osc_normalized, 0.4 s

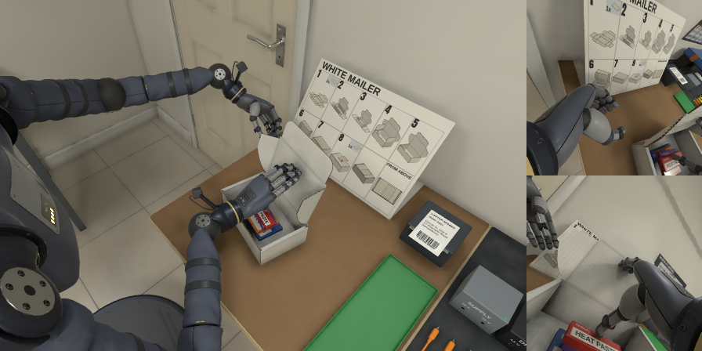R 579 -50 909, 81 1 -59, 59 1 81, 96, tips 15 -20 119, 21 120 116, 4 120 116, -12 121 113, -28 117 92. L 676 138 920, -20 -81 -55, -96 6 27, 40, tips 15 -19 124, 21 -74 125, 4 -75 125, -13 -75 122, -27 -77 109. Base. Camera 245 -478 1569, 37 55 -75, 84 -55 1

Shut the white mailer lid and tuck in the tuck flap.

[0.000, 0.000, 0.000, 0.000, 0.000, 0.000, -1.00, 0.013, -0.054, -0.051, 0.000, 0.000, 0.000, 0.000, 0.000, 0.000, 0.000, 0.000, 0.000, 0.000, 0.000, 0.000, -0.070, -0.248, 0.007, 0.008, 0.046, 0.001, 0.17, 0.000, 0.000, 0.000, 0.000, 0.000, 0.000, 0.000, 0.000, 0.000, 0.000, 0.000, 0.000, 0.000, 0.000, 0.000, 0.000, 0.000, 0.000]
